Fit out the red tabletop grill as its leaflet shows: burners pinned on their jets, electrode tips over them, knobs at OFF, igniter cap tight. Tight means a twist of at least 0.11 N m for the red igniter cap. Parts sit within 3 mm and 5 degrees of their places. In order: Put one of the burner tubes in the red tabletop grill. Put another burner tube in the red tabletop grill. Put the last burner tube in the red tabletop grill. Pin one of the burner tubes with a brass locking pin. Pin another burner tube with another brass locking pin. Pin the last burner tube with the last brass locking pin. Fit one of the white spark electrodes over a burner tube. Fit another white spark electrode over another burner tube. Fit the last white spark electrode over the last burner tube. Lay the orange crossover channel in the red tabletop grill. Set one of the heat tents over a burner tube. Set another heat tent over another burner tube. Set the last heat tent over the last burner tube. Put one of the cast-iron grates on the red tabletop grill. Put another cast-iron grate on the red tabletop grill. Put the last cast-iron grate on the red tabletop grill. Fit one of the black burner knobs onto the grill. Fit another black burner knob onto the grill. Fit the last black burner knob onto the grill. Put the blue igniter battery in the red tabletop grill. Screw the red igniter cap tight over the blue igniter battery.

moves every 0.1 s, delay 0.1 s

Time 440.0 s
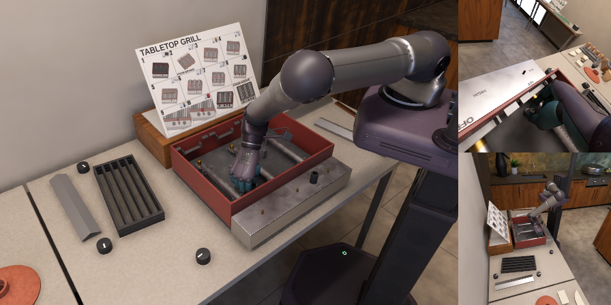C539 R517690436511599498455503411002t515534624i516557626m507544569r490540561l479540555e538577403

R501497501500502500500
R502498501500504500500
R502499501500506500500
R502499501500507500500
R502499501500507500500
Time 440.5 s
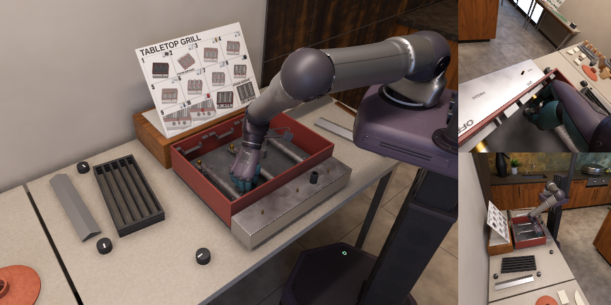C539 R517690436511599497451503413002t515534624i516557626m507544568r490541561l479540555e538577403

hold
R501499500500503501500
R501499500500502501500
hold
hold
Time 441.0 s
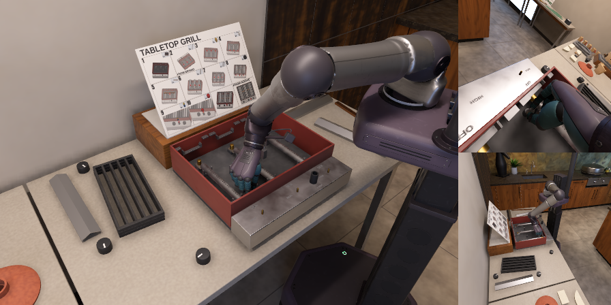C539 R517690436511599496446503416002t515534624i516557626m507544568r490541561l479540555e538576404

hold
R501501500500499500500
R501502500500498500500
hold
R501502500500498500500
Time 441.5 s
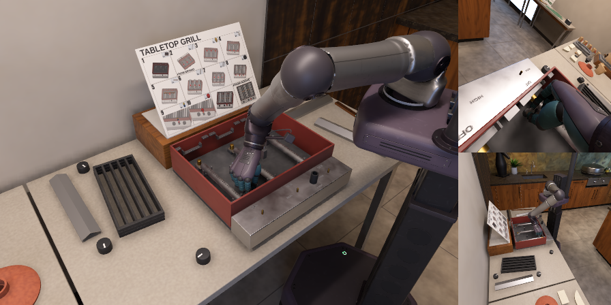C539 R517690436511599496446503416002t515534624i516557626m507544568r490541561l479540555e538576404

hold
hold
hold
Rt500503499i500497499
Rt500499500i500499500
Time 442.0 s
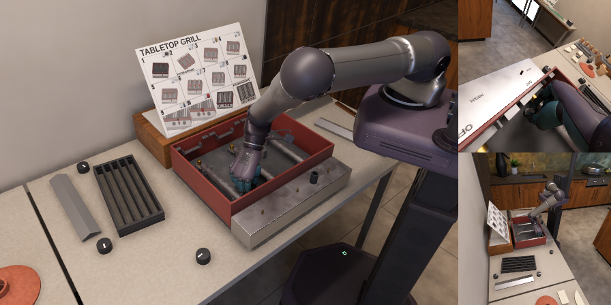C539 R517691436511599497448503415002t515534624i516557626m507544568r490541561l479540555e537576404

Rt500498500i500502500
Rt500496500i500504500
Rt500492500i499510499m500500502r500500501l500500501
Rt500495500i499510499m500499503r500500502l500499502
Rt500499500i499507499m500499504l500499503
Ri500501500r500500502
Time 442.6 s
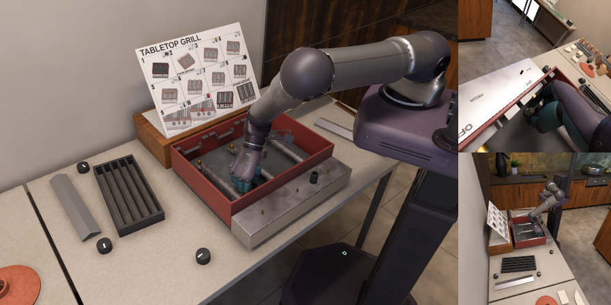C539 R517691436511599497448503415013t515527624i515565626m507544570r490541562l478540556e537576404

Rm500500502r500500502
Ri500498500m500501502r500500502l500500501
Rr500500502l501500501
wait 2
R501499501499497500500i500499500
R501499501499494499500
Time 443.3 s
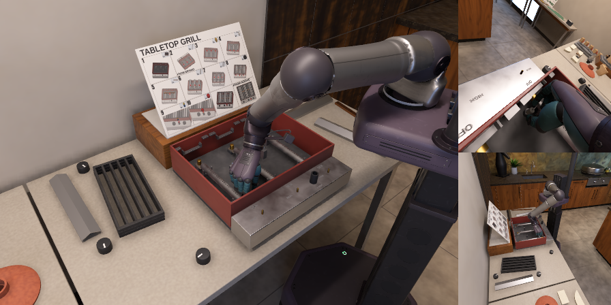C539 R517691436511599497448503415012t515528624i515566625m507544574r490541566l479539559e537576404

R501500501498492499500t501505499i501495499m500500499r500500499l500500499
R501500500498492499500t501500500i500499500m499500500r500500501l500500501
R501499501498492500500t500504499i500496499m500500499r500500499l500500499
R501499501498492500500t500498500i499502500m500500501r500500501l500500501e499506501
R502499501498492500500t500503499i500497499m500500499r500500499l500500499
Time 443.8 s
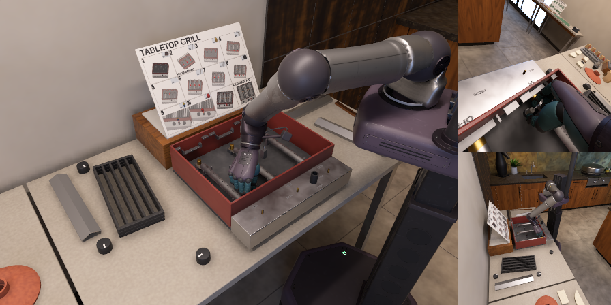C539 R517691436512599495458501409007t515531624i515562625m506544573r490541565l479539559e536578405

R502499500499494499500t500503499i500497499m500500497r500500497l500500498
R501499500499496499500
R501499500t500502500m500500497r500500497l501500497
Rm500500497r500501497
Rm500500497l501501498
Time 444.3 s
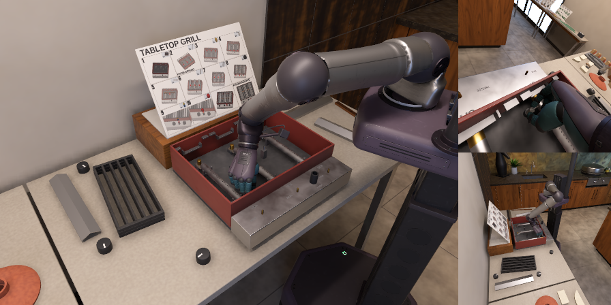C539 R517691436514599495463500407004t515533623i516559624m506544570r490541562l479539556e536579406

hold
Rt500501500l500501499
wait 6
R501499500500498501500
R501498500500496501500
R501498500500495500500
R501498500500496500500
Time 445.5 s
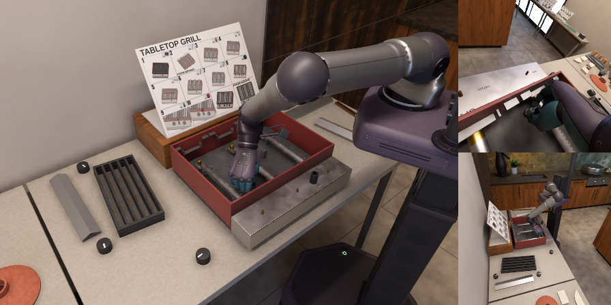C539 R517690436513599495465500406004t515533624i516559624m507544568r490541560l479541555e536579406

R501498500500497500500
hold
hold
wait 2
R501499501500499500500
R501499501500497499500
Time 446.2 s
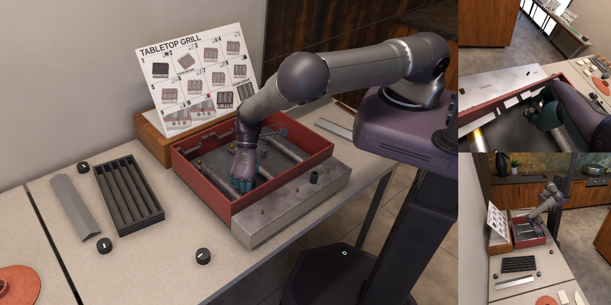C539 R517690436513599496469500405004t515533624i516559624m507544568r490541560l479541555e536579405

R501500500499496499500
R501500500499495499500
hold
R501500500500497499500
R501500500500498500500
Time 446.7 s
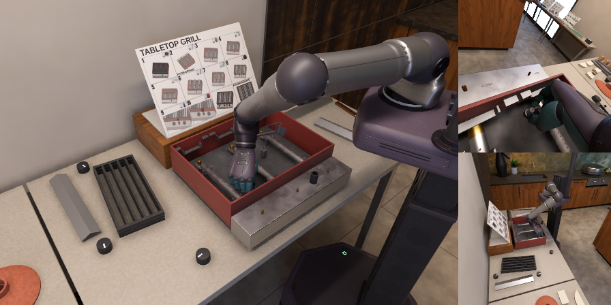C539 R517690436515599495473500404004t515533624i516559624m507544568r490541560l479541555e536580406

hold
R501499500500499500500
hold
hold
hold
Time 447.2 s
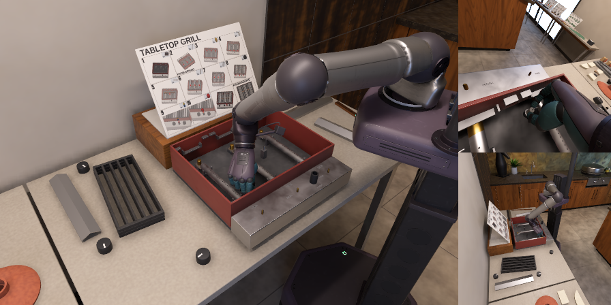C539 R517690436515599496475500403004t515533624i516559624m507544568r490541560l479541555e536580406

R502500501500503500500
R502500501500506500500
R502500502500507500500
R502500501500506501500e501500497
R502500501500504501500
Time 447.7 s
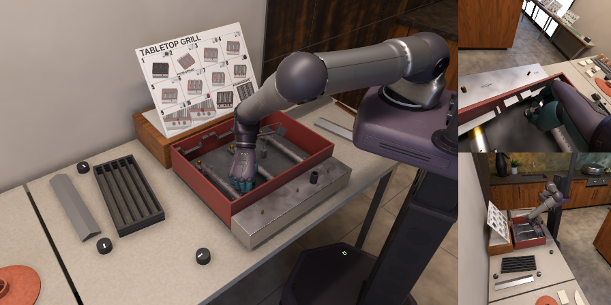C539 R517690436515599495470500405003t515533624i516559624m507544568r490541560l479541555e536580406

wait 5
Rt500502499i500498500
Rt500503499m500500499r500500499l500500499
Ri500497500
Rm500500498r500501498
Rl500500499
Rt501503500i501497499
hold
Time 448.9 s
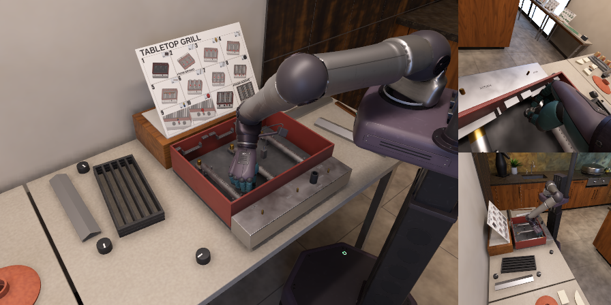C539 R518690436515599495467500405002t515535623i516559625m507544566r490542558l478541553e536580406

Ri501496499
Ri500496499
Rt500503499
Rt500504499
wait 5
R501499501500499500500
R501499501500497500500
R502498500500496500500
R502498500500496500500
R502498500500496500500
Ri501495499
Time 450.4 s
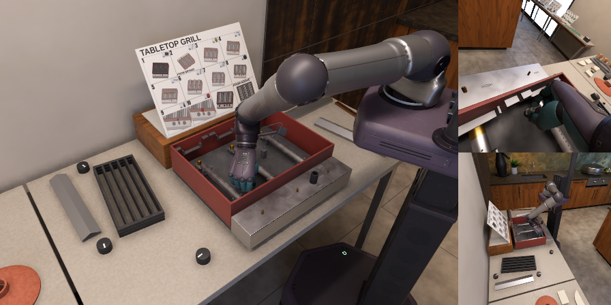C539 R518690436515599495471500404001t515535624i516559625m507544566r490542558l478541553e536580406

R501499500500498500500
hold
Ri501494498
hold
hold
R502499501500498500500
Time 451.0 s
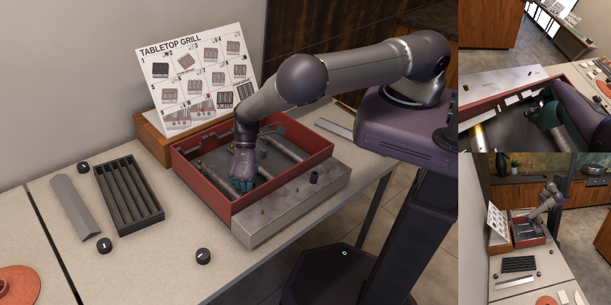C539 R518690436515599496473500404001t515535624i516559625m507544566r490542558l478541553e536580406

R502499501500497500500
R501500500
R501501500
hold
hold
hold
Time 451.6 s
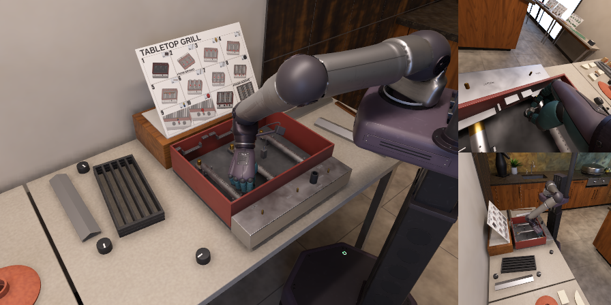C539 R518690436515599496476500403002t515535624i516559625m507544566r490542558l478541553e536581406

Rt500502499i500497499
Rt499500500i500500501
Rt500498500i500502500
Rt500497500i500503500
hold
R501500501
Rt500498500i500501500m500499503r500500502l500499502
Ri499502500m500498504r500501503l501498503
Rt500498501m500498504r500498506l501498503
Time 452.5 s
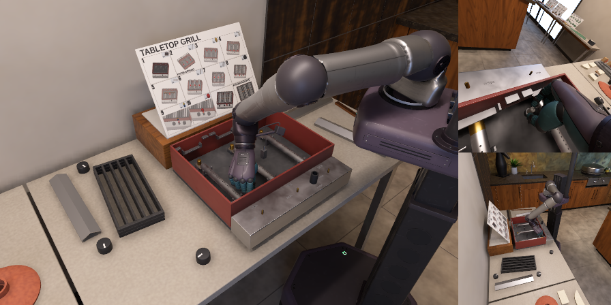C539 R518691436515599496476500403007t515531624i516562625m507543567r490542559l478540554e536581406

Rm500499503l501499503
Rm500500502
Ri500501500m500500502r500500502l500500502
Rm500500502r500500502
Rl500500501
Rm499501501l500501501
R501499500500503500500i500501501m499501501
R501499500500506499500
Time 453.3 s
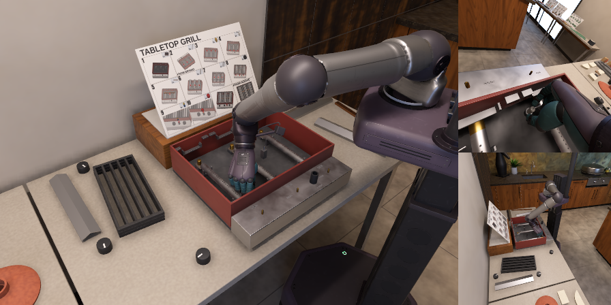C539 R518691436515599496476500403008t515530625i515564625m507542572r490540566l479539559e536581406

R501498500500508499500m500501501
R502498500500507499500m500501501
Ri500499500m500501501
R501499500500503500500m500501501
hold
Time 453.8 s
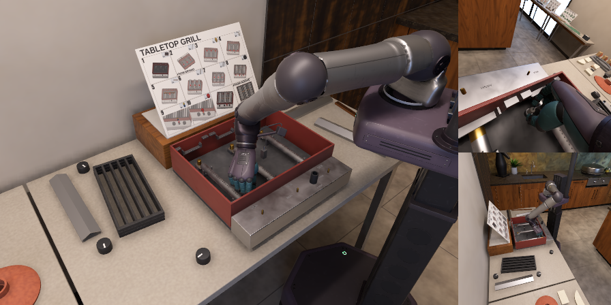C539 R518691436516599495468500405010t515530625i515565626m506543573r490540566l478539559e536580406

hold
hold
Rt500506500i500493500
hold
Ri501493500
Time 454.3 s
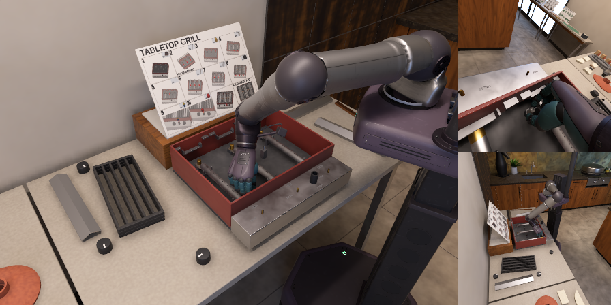C539 R517691436516599495467500406004t515533625i515560626m506544574r490540566l478539559e536580406

Rt500505500i501493500
Rt500504499i501494498
Rt500507498i501491497m500500497r500500497l500500498
Rl501500497
Rm500500497r500500497
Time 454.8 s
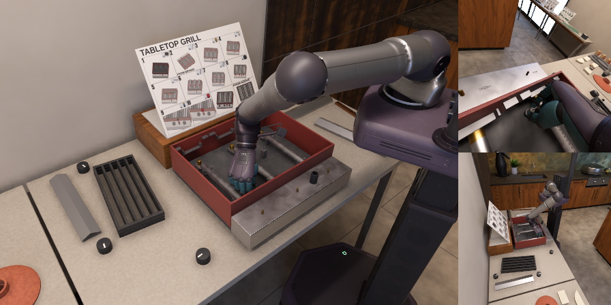C539 R517691436516599495467500406001t515535625i516558626m506544573r490540565l478539558e536580406

Rt501506498m500500497r500500497l501501498
Rm500500497r500500497l500500498
hold
Ri501493497m500500497r500501497l500500498
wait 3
Rm500500498r499501499l500501499
